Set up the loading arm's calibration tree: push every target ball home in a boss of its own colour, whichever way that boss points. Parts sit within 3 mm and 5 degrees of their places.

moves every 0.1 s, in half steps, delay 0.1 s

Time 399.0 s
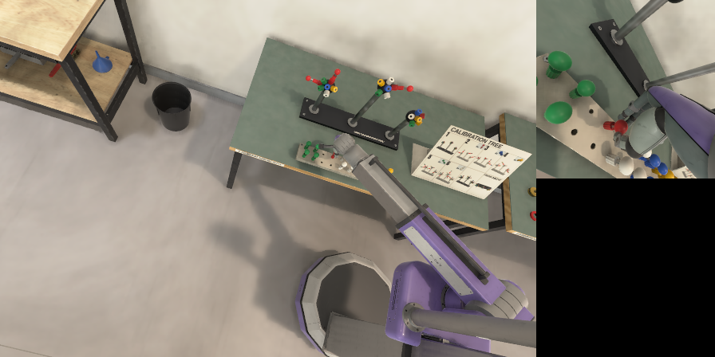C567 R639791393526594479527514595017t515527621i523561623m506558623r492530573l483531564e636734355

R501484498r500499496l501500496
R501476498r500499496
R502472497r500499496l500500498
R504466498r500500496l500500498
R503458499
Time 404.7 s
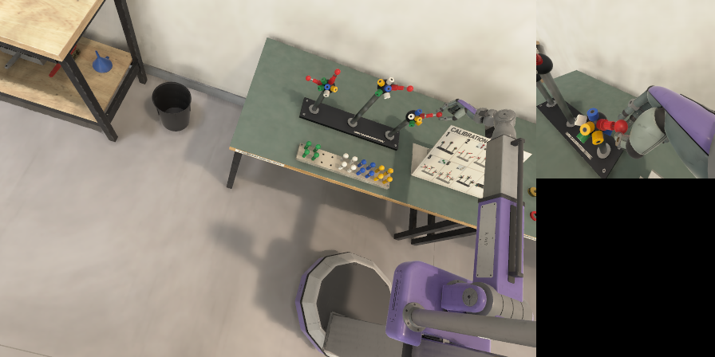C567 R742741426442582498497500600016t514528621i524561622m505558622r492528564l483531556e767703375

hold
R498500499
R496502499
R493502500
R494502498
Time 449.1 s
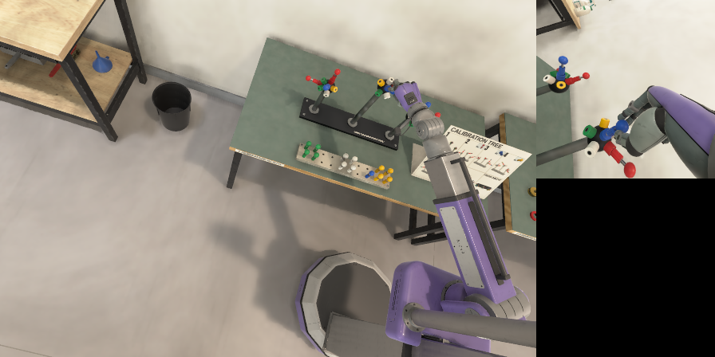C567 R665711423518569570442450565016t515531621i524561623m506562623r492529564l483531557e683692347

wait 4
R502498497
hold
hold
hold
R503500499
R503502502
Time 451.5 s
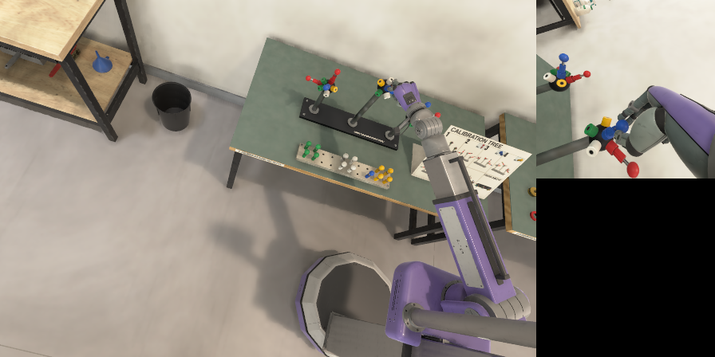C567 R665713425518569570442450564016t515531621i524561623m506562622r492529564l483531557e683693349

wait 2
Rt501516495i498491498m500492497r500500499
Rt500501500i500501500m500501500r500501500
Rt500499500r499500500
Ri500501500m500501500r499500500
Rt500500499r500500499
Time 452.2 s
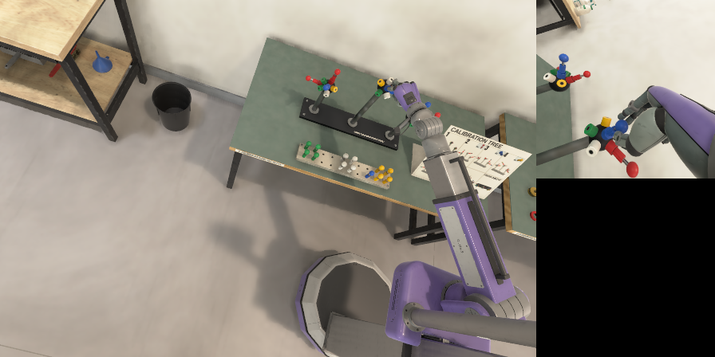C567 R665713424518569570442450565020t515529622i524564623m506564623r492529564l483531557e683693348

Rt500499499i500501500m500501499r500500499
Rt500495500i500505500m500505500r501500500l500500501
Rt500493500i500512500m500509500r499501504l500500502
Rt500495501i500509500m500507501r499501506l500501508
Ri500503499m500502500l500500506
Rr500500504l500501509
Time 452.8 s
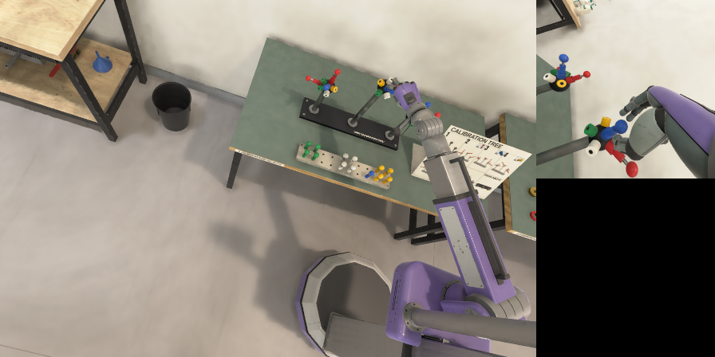C567 R665713424518569570442450565035t515523622i524574623m506573623r492530569l482531561e683693348

Rt500501500i500498500r500500506l500501505
R502492494m501500500l500502505
R500486486r499501504l500502504
R495478478r499501503
R494472472
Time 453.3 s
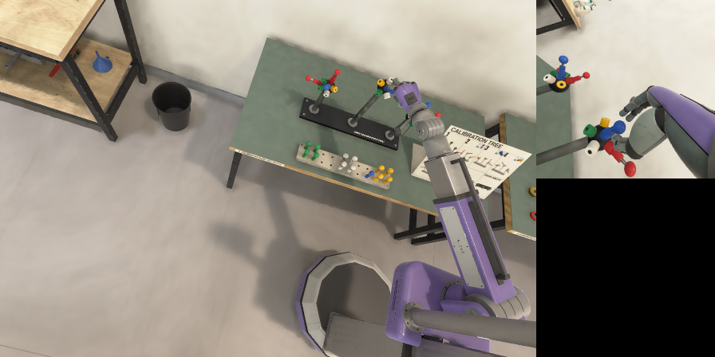C567 R665711422518570570442450565033t515523622i524572623m507572623r491531577l482532569e683692347

R496472473r500500501
R497476476
R497484483
R498490492
hold
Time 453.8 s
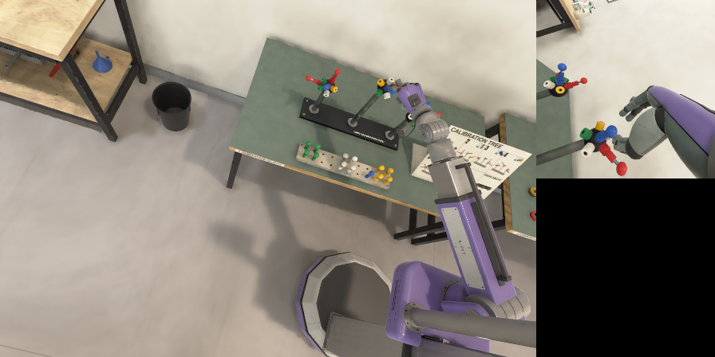C567 R664706417518569570442450565033t515523622i524572623m507572623r491531578l482533570e682687342

hold
hold
R503504492497504501500
R503510485493508503500
R502516475492512504500
R502524468491518506500
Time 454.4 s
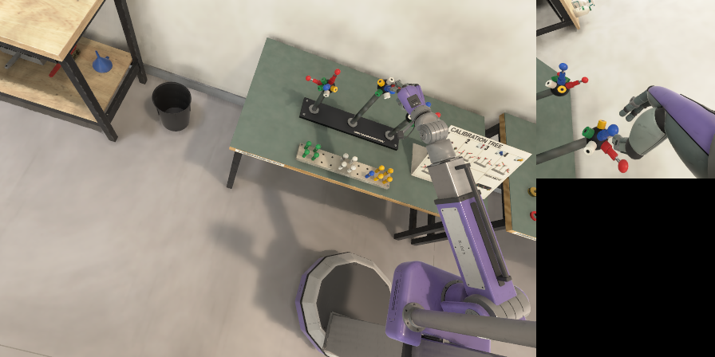C567 R664707416519571568444451567033t515523622i524572623m507572623r491531578l482533570e681687341

R503536459487524506500
R503546452485530505500
R505554448486534503500
R504560447487534498500
R504564447489536495500
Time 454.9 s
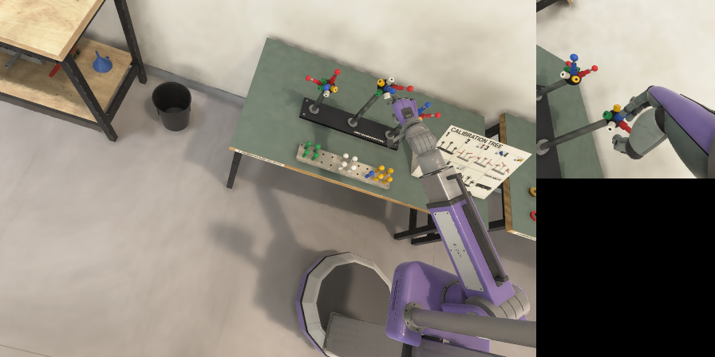C567 R665718405529579554464457582033t515523622i524572623m507572623r491531578l482533570e674692333

R504570447488536492500
R503574452489534488500
R504578454491534485500
R503582456493534481500
R504586457493532478500
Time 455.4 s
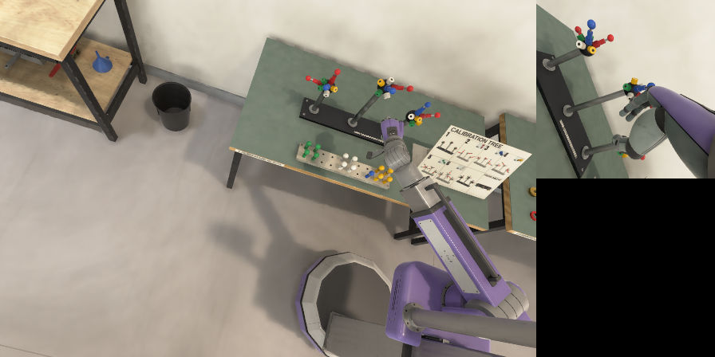C567 R666737392549579536488466593033t515523622i524572623m507572623r491531578l482533570e662705326

R503586459493530478500
R502586461493530478500
R504586462493530478500
R505586463493530478500
R509586465493528478500
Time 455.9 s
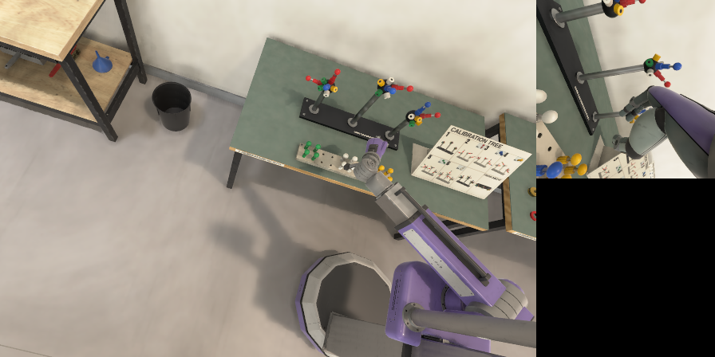C567 R668758381570569516508470595033t515523622i524572623m507572623r491531578l482533570e648726325

R513586466493526481500
R520582470494520484500
R526574474495514489500
R531562482
R534552489498504499500
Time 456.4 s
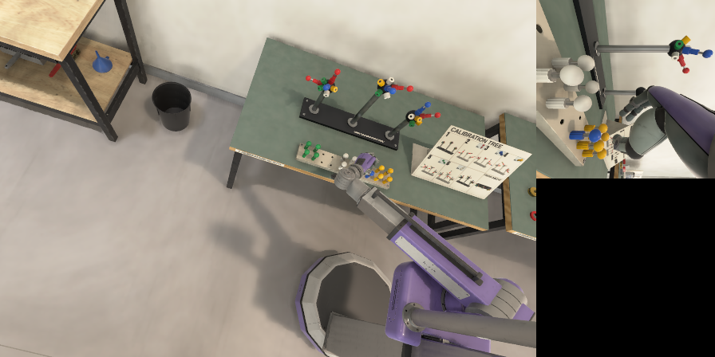C567 R672779372582558499522471593033t515523622i524572623m507572623r491531578l482533570e642748327

R532542492
R527532496
R523524498
R519520500
R510512499
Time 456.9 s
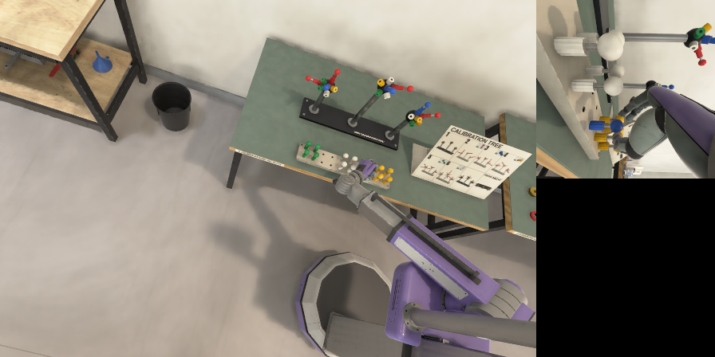C567 R679790370582557497523472593033t515523622i524572623m507572623r491531578l482533570e648757326

hold
R501498498
hold
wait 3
R502500501
hold
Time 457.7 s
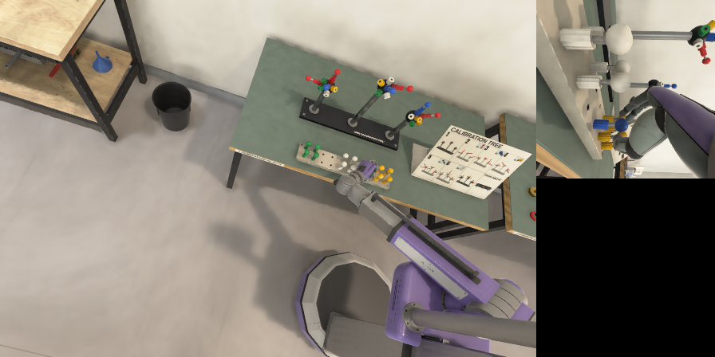C567 R680792370582557497523472593033t515523622i524572623m507572623r491531578l482533570e649758326

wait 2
Rt500503500i500495500m500496500l500500501
R500498500t500505500i500494500m500495500
Ri500493500m500495500
Rt500504500i500493499m500495500
Rt500504500i500494499m500495500
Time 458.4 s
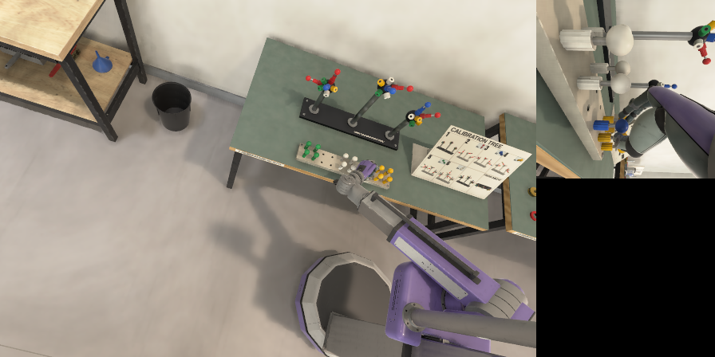C567 R680792371582557497523472593024t515527622i524566623m507567623r491531578l481533570e649758326

Rt500499500i500499500m500495500
Rm500494500
R501500498t501507498i499498500m499497499r500500499l501500500
Rt502521493i498492498m499493496r500499496l501499497
Rt502522493i498491498m499493496l502499496
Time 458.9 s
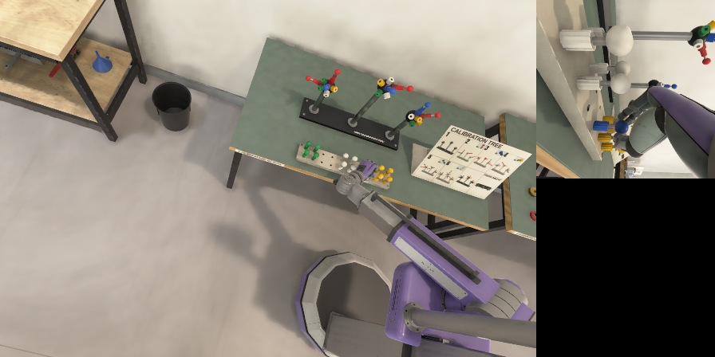C567 R680792371582557497523472593021t515527622i524563623m507562624r491531578l482533570e649758326

Rt502522492i498490497m500489495r500499496
Rt502522492i498488497m500488495r500499496l502500496
Rt502522491i498487496r500499496l501499496
Rt503523491r500499496
Rt503524490m499487494r500499496l501499496
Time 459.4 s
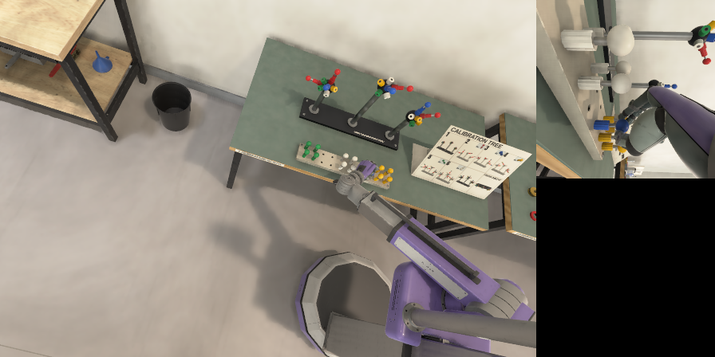C567 R680792370582557497523472593017t515530622i523563623m507563623r491530573l483531564e649758326

Rr500499496l501500496
Rt503525490r500499496
Rt503525489i498486496m499486494r500499496l500500498
Rt503526489r500500496l500500498
Rr500500496
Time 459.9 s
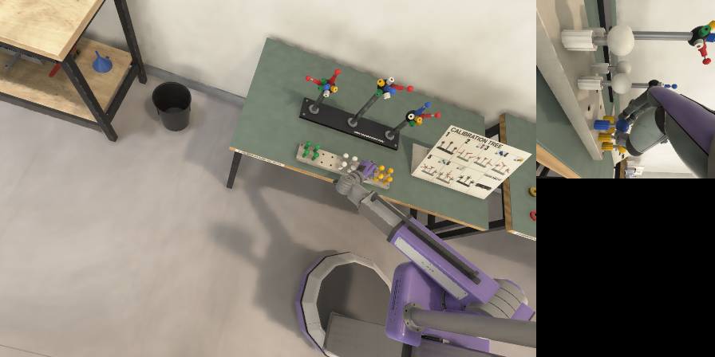C567 R680792370582557497523472593017t515531622i523563623m506562623r492528568l484531558e649758326

Rt503527488i498485495m500485493
Rr500500497
hold
R501496498t503529487i498484496m499484493
R501488498r500501498
R500478500t503530486i497484495m499484492
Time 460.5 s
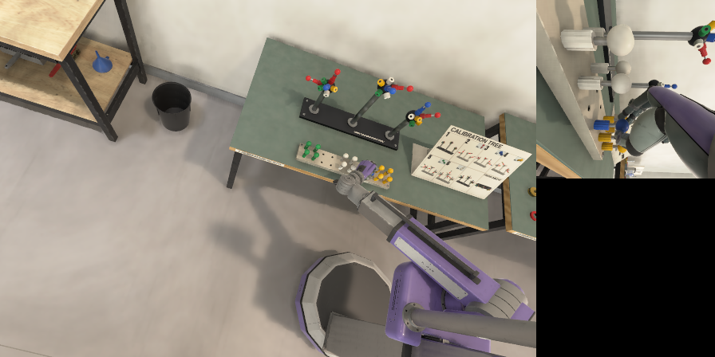C567 R680792370582557497523472593017t515531622i524563623m507562623r492528565l483531556e649758326

R500472500
R503470499
R503464499
R502454501
R502438501
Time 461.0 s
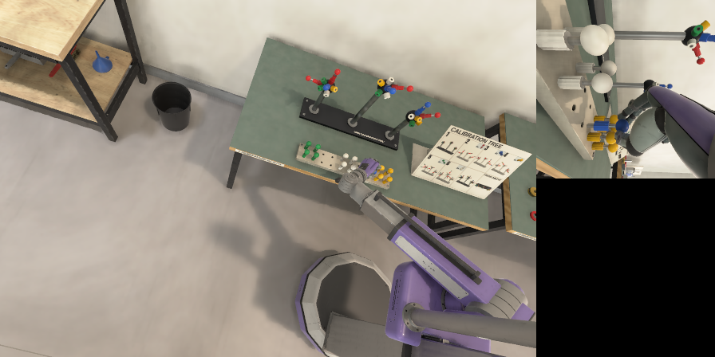C567 R680785371582557497523472593016t514531622i524562623m507562623r492529564l483531556e649752326

R503426502
R512420508498502506500
R523420513497502515500
R539432521495504523500t505530486
R550444526493506529500
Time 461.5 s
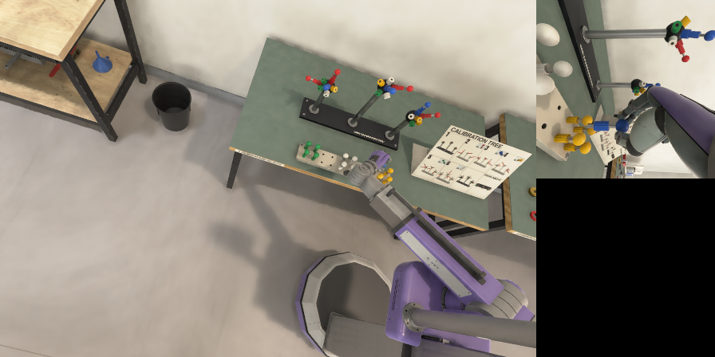C567 R682767372579561495525475593016t514531622i524562623m507562623r492529564l483531556e652735327

R554456531492506533500
R556464532493506536500
R558466531493506536500
R558466531493506536500
R558468531491506535500
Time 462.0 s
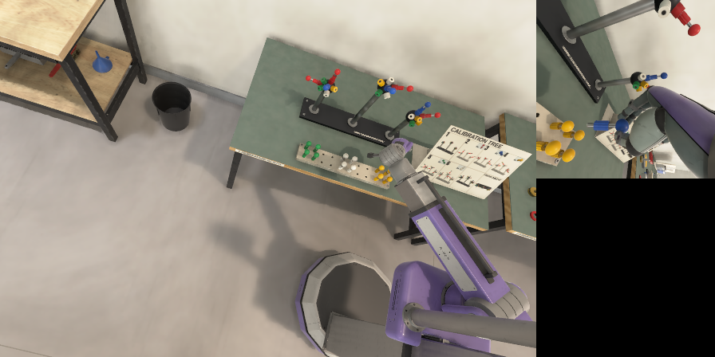C567 R695757380557581486536491593016t515531622i524562623m507562623r492529564l483531556e670715337

R557470530491506535500
R558468531493506536500
R560468530493508536500
R561470531492508538500
R560470532490506537500
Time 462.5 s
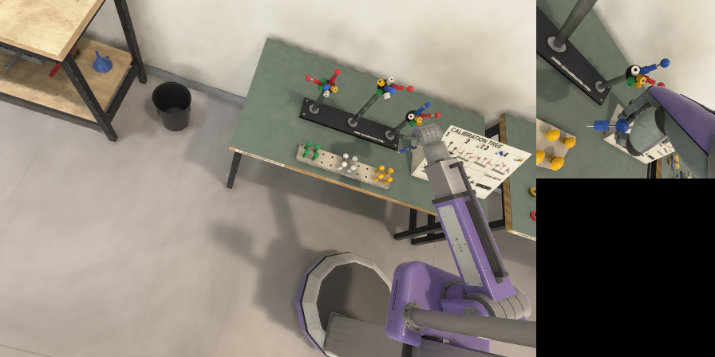C567 R708749388527594477541510590016t515531622i524562623m507562622r492529564l483531556e693700348

R560470532491506535500
R560470530493506536500
R560470530492508538500
R560470530492508538500
R558472529491506535500
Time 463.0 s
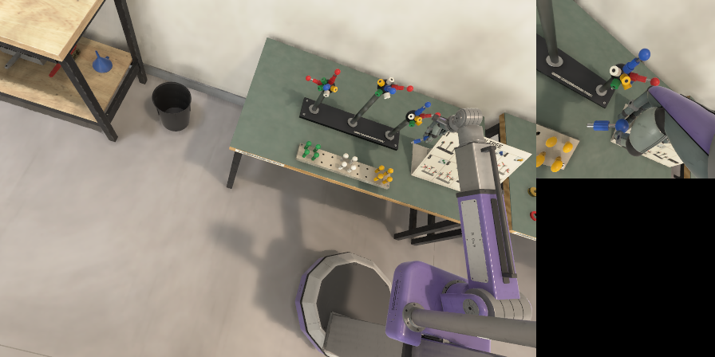C567 R722742396493595468540532586016t515531622i524562623m507562622r492529564l483531556e719689361

R558472529491506535500
R560472530493506536500
R560472530492508538500
R560474530490508537500
R558474529491506535500
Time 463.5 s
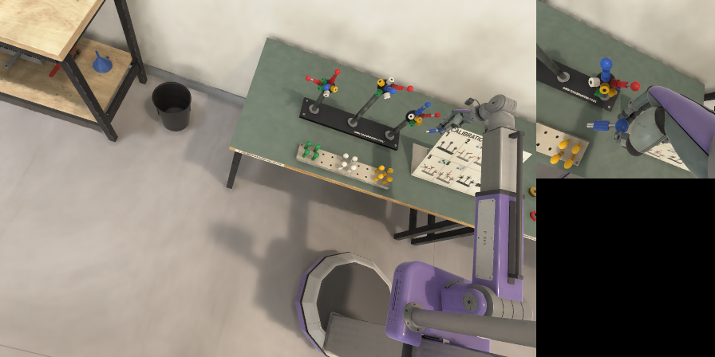C567 R736735404462584463531550581016t515531622i524562623m507562622r492529564l483531556e745684374

R558474529493506536500
R554474526491506535500t506530486i497484495
R548478522492506531500
R539484516493506524500
R528488512496504517500
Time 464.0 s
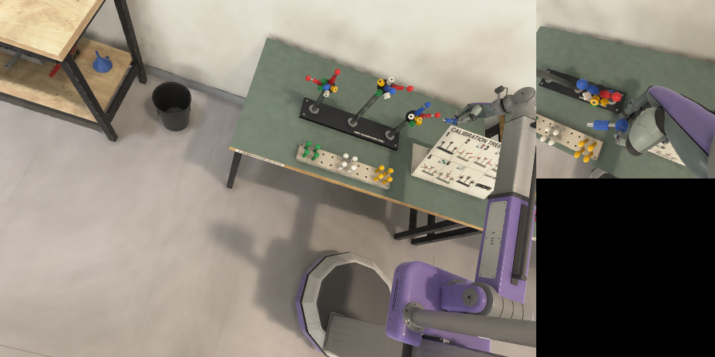C567 R749728412436566459518564575016t516531622i524562623m507562622r492529564l483531556e771683385

R519490508498502513500
hold
hold
hold
Rt503530486
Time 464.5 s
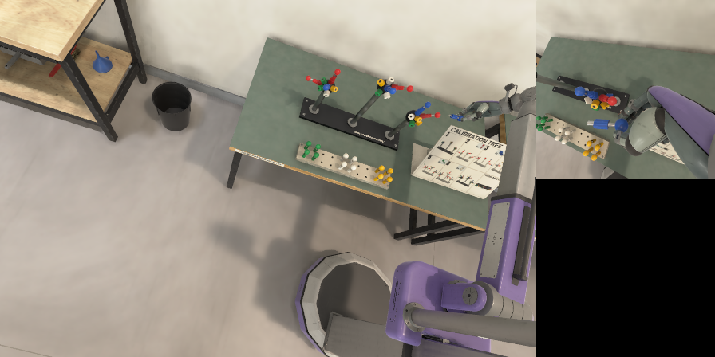C567 R753727414429558459513567573016t517531622i524563623m507561622r492529564l483531556e779684388

hold
hold
R499496497
hold
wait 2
B504500500
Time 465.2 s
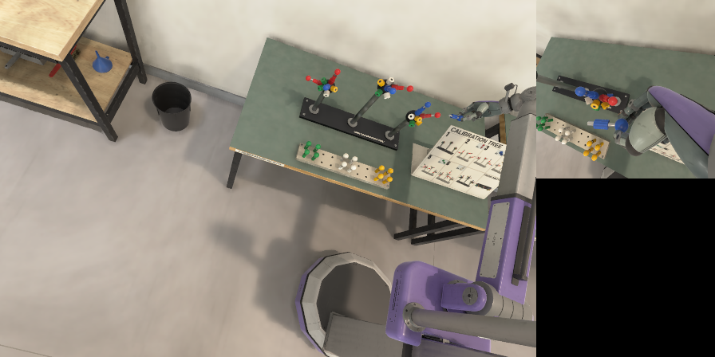C567 R753726414429558459513567573016t516531622i524562623m507562622r492529564l483531556e778684388

B514500500
Rt502530486m498486494 B528500500
B538500500
B541500500
B538500500
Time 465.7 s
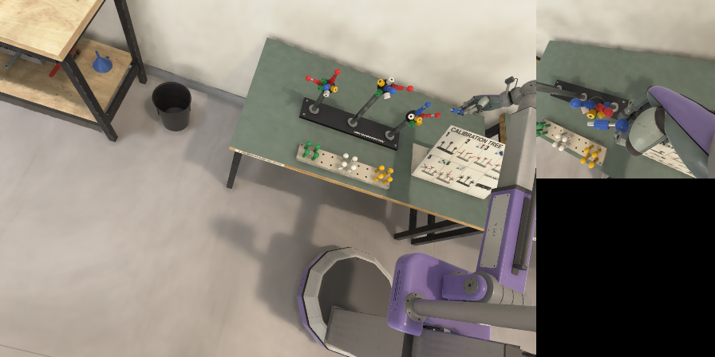C567 R756726424430558460513567574016t515531622i524562623m506562622r492529564l483531556e782684398

B527500500
B513500500
hold
hold
hold
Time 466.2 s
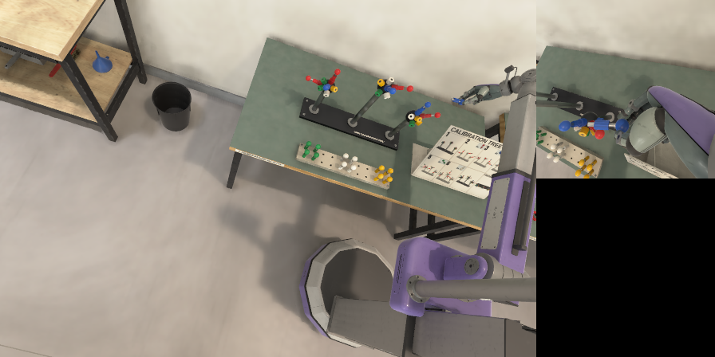C567 R760726435430558459513567574016t515531622i524562623m505562622r492529564l483531556e785684409

hold
hold
hold
R498508499
R497520501
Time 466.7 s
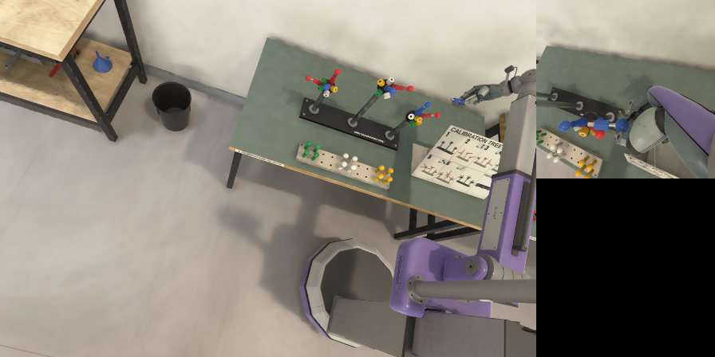C567 R760727435429558459513567573016t515531622i524562623m505562622r492529564l483531556e786684409

R496534502
R495544504
R494552506
R491552506i497482494m500485493
R492552504
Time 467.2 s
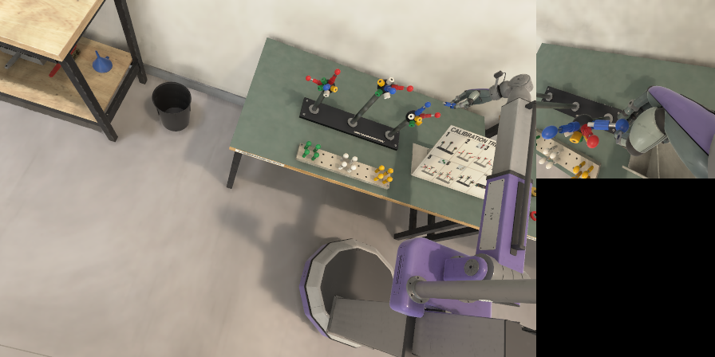C567 R758738437429558459512567573016t515531622i524562623m505562622r492529564l483531556e784693411

R492552504
R494550506
R492550504
R494548498
R493544493
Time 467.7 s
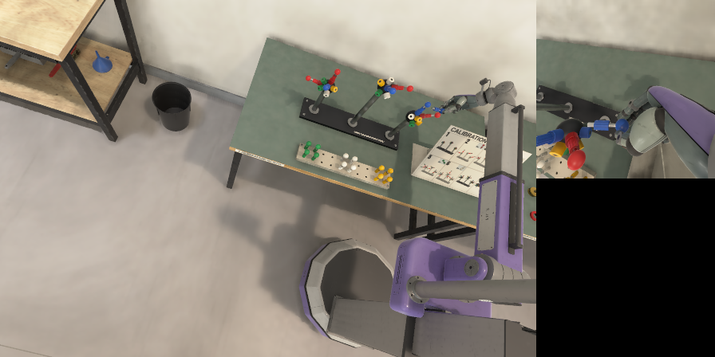C567 R756752438429558459512567573016t514531622i525562623m505562622r492529564l483531556e783705412

R493538486
R492534480
R492528476
R492522476
R494518477
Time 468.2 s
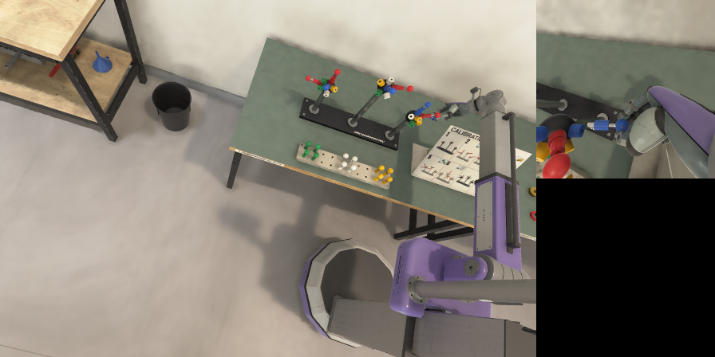C567 R754761434429558459513567574016t514531622i525562623m505562622r492529564l483531556e781714409

R494514480
R497506486
hold
R501498498
R501498498499500502500
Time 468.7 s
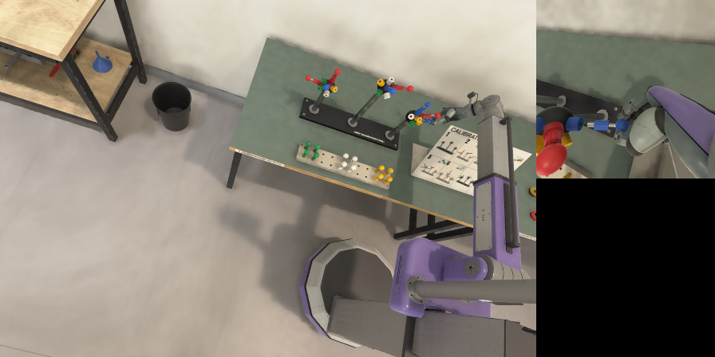C567 R753764431429558459513567573016t514531622i525562623m505562622r492529564l483531556e779717405

hold
hold
R495496497500502500500
R489494498500504500500
R487494498
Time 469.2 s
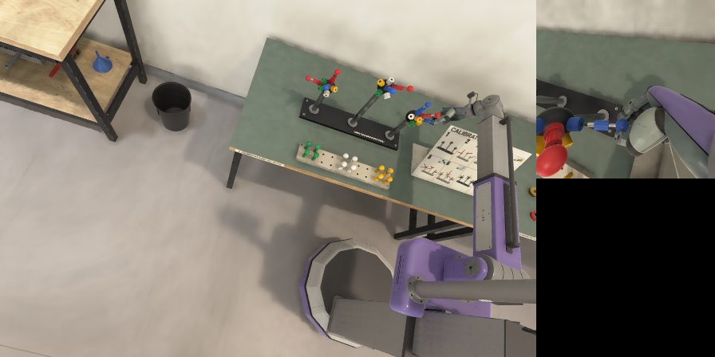C567 R752764431429557460513567573016t514531622i525562623m505562622r492529564l483531556e779717405

R488496497
R489496495
R491496496
R491494499t503529487i496482494
R491494499
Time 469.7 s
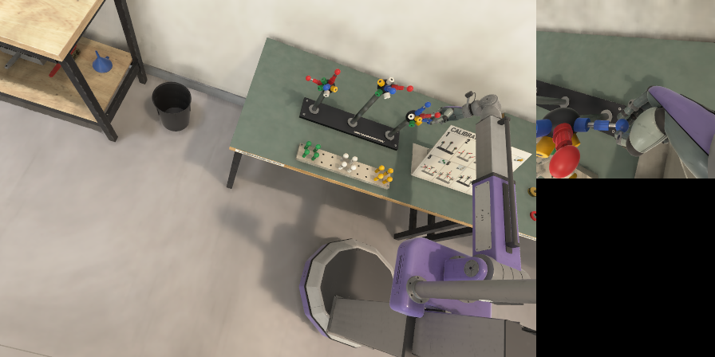C567 R749764431428557460514567573016t514531622i525562623m505562622r492529564l483531556e776716405

hold
hold
hold
R498498496
R495496497
R492496497
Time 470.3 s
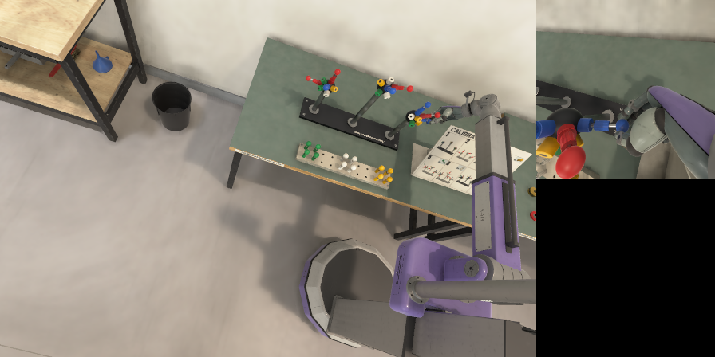C567 R748763431428557460514567573016t514531622i524562623m505562622r492529564l483531556e775716405

R491494496
R491496496
R492496497
R492496497
hold
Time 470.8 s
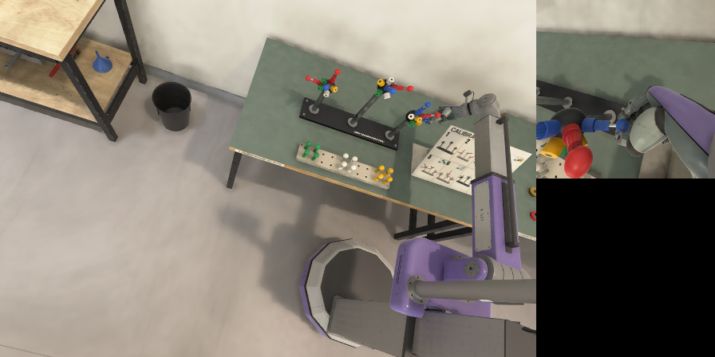C567 R746763431428557460514567573016t513531621i524562623m505562622r492529564l483531556e774716404

hold
R493498496t505529487i496481493
hold
hold
R498498496
R501500496
R502500497
R503500495
R503500495
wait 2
Rt503515495i500490498m501492497r500500499
Rt499500500i500499500m499500500r500500501l501500500
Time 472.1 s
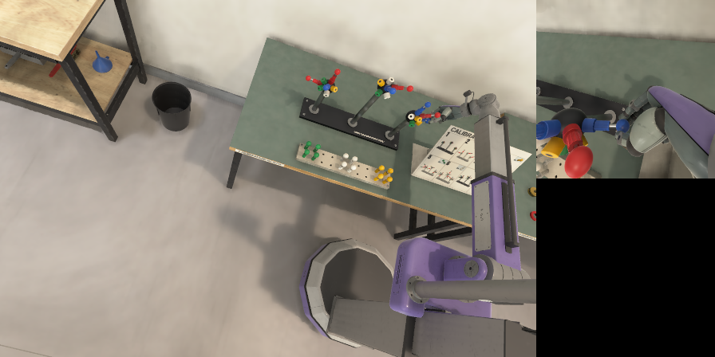C567 R746763431428557460513567573016t513531622i521563623m505562622r492529564l483531556e774716405

Rt500499500i500501500m500501500r499500500l499500500
Ri499502500r500500499l499500500
Rt500500499i499503500m500501499r500500499l500500501
Rt500500499i499504500m500501500l501500500
Rt500495499i499505499m500505500r500500501l501500501
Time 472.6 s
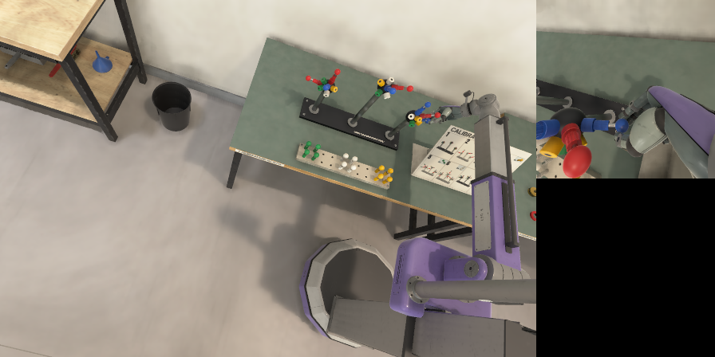C567 R747763431428557460514567573021t513529622i522566623m505564623r492529564l482531556e774716404

R501498498t501493500i501508500m501507501r500501507l500499505
Rt501495501i502506500r500501506l500500509
Rt501498501i502503500m501504500l500500506
Ri501499500r499502507l500501506
Ri501497499r499502506
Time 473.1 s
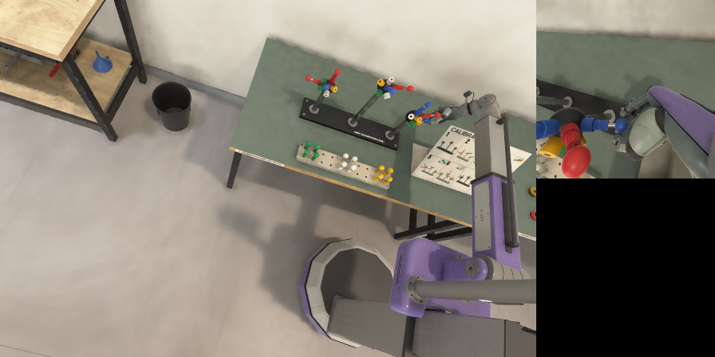C567 R747763431428557460514567573035t514523622i523574624m506571623r492530571l483530563e774716404

R506496499r499500504
R513490502r500501502l500501503
R523486505r500500502
R529482510l500501502
R533476512l500501502
